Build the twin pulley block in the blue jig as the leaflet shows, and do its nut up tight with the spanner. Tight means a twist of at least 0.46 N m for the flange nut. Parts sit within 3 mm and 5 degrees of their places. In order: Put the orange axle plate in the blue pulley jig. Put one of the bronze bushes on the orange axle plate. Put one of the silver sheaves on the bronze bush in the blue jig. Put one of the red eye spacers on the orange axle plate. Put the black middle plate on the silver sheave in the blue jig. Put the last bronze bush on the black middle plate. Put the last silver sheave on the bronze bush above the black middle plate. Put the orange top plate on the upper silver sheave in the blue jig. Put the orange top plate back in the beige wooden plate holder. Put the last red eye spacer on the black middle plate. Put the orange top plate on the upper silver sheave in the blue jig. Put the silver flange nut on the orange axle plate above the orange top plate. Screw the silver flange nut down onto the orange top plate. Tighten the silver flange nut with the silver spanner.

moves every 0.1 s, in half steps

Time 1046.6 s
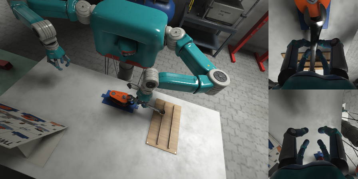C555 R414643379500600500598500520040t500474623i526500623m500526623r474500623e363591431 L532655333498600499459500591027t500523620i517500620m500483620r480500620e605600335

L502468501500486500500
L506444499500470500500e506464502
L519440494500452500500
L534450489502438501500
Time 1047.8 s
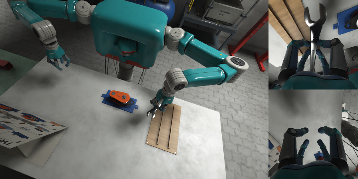C555 R414643379500600500598500520040t500474623i526500623m500526623r474500623e363591431 L554643323499600500402499482026t500523620i517500620m500483620r480500620e623589346

L537496484500434500500e523482523
L539494486502434501500
L539496486502432501500
L539496486501432498500
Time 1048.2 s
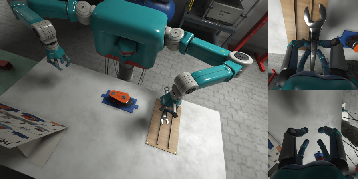C555 R414643379500600500598500520040t500474623i526500623m500526623r474500623e363592431 L562643320499600500419499441026t500523620i517500620m500483620r480500620e628586352

L539496486501432498500
L539496486501432498500
L537496484500432500500
L537496484500432500500
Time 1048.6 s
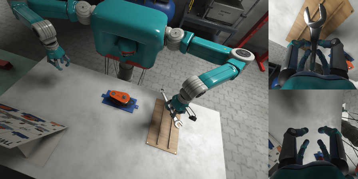C555 R414643379500600500598500520040t500474623i526500623m500526623r474500623e363592431 L571643316499600500466500406026t500523620i517500620m500483620r480500620e632585356

L537496484502432501500
L537496484503432499500
L537496484501432498500
L538494487501434498500
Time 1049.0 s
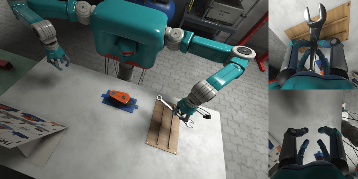C555 R414643379500600500598500520040t500474623i526500623m500526623r474500623e363592431 L580643313499600501518501402026t500523620i517500620m500483620r480500620e634584360

L538494487500434500500
L539494486500432500500
L539494486501432498500
L539494486501432498500e506488512
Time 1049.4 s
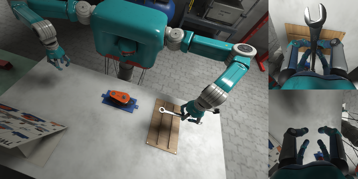C555 R414643379500600500598500520040t500474623i526500623m500526623r474500623e363592431 L588643309500600501564501423026t500523620i517500620m500483620r480500620e636583363

L539494486500432500500
L537494484500432500500
L539496486501432498500
L540496484500432500500
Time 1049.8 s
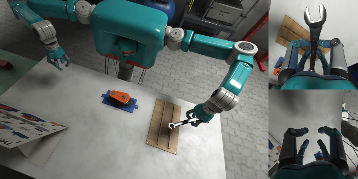C555 R414643379500600500598500520040t500474623i526500623m500526623r474500623e363591431 L597643306499600501594501466026t500523620i517500620m500483620r480500620e638581365

L543496483500432500500
L546496483500432500500
L549502482501432498500
L550508481501434498500
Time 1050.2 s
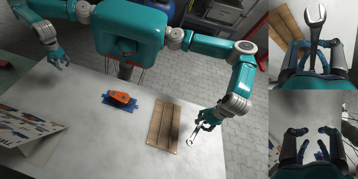C555 R414643379500600500598500520040t500474623i526500623m500526623r474500623e363591431 L607644302499600502598501517026t500523620i517500620m500483620r480500620e638581366

L546520483500434500500
L539538486500436500500
L526564491500452500500
L509582497500472500500
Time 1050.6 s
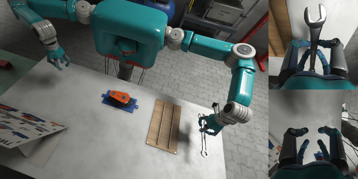C555 R414643379500600500598500520040t500474623i526500623m500526623r474500623e363591431 L615655299498600502583500556026t500523620i517500620m500483620r480500620e639584365

L504582501
L502572501498498499500
L502548501e493514485
L502528501
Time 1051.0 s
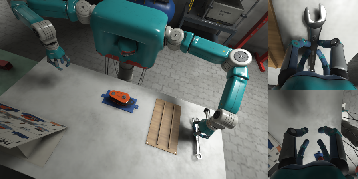C555 R414643379500600500598500520040t500474623i526500623m500526623r474500623e363591431 L615670299499600501581500558026t500523620i517500620m500483620r480500620e637590362

L500514500
L499512502
L499504502500500500500
hold
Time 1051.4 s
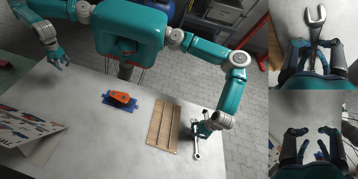C555 R414643379500600500598500520040t500474623i526500623m500526623r474500623e363591431 L615673299499600502581500558026t500523620i517500620m500483620r480500620e637591362

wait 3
L500496500t500486493i477500485m500524483r527500483
Lt500494498i490500495m500511494r514500493
Lt500504502i507500502m500493501r496500501
Lt500508503i513500504m500487503r489500503
Lt500509503i516500504m500485503r488500503
Lt500506502i511500502
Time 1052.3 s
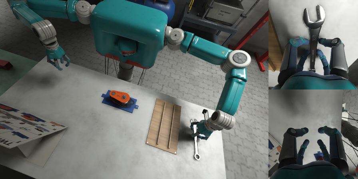C555 R414643379500600500598500520040t500474623i526500623m500526623r474500623e363591431 L615673299499600501582500558042t500529622i527500623m500473622r473500623e637591361

Lt500502501i504500501m500496501r496500501
Lr499500500
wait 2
L501496503
L501494503
L499484502
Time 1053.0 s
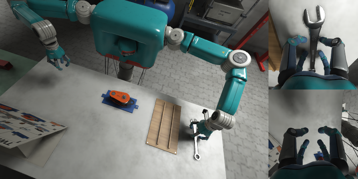C555 R414643379500600500598500520040t500474623i526500623m500526623r474500623e363591431 L615673299499600501581500558048t500531623i531500624m500469623r469500623e637591362

L499470502
L499452502
L502434501
L502418501
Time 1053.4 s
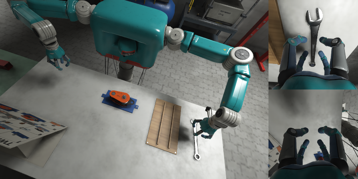C555 R414643379500600500598500520040t500474623i526500623m500526623r474500623e363591431 L615663299499600501581500558048t500531623i531500624m500469623r469500623e638587364

L499406502500502500500
L499398504500510500500
L498398506500522500500
L494402513500528500500
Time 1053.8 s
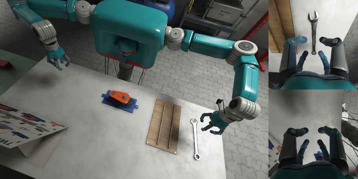C555 R414643379500600500598500520040t500474623i526500623m500526623r474500623e363591431 L615645300499600501585500553048t500531623i531500624m500469623r469500623e639581367

L488410521500532500500
L477434537498532499500
L463468554498528499500
L462502552500522500500
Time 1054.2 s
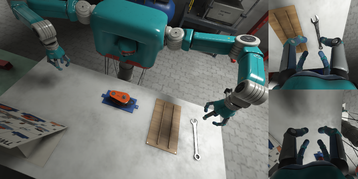C555 R414643379500600500598500520040t500474623i526500623m500526623r474500623e363591431 L609629307500600500595500530048t500531623i531500624m500469623r469500623e640576373

L478528529500514500500
L492530509
hold
L499500502
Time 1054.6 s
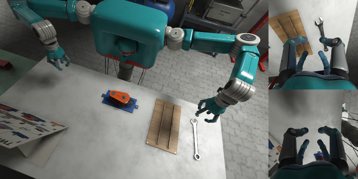C555 R414643379500600500598500520040t500474623i526500623m500526623r474500623e363591431 L606634311500600500597500524048t500531623i531500624m500469623r469500623e641576374

hold
hold
hold
hold
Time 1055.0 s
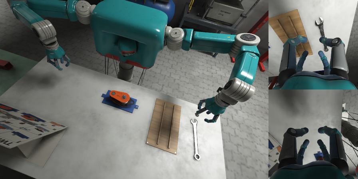C555 R414643379500600500598500520040t500474623i526500623m500526623r474500623e363591431 L606634311500600500597500524048t500531623i531500624m500469623r469500623e641576374

hold
hold
hold
hold
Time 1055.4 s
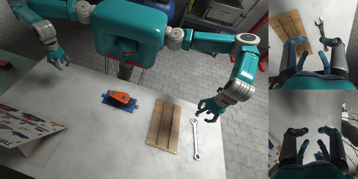C555 R414643379500600500598500520040t500474623i526500623m500526623r474500623e363591431 L606634311500600500597500524048t500531623i531500624m500469623r469500623e641576374

done
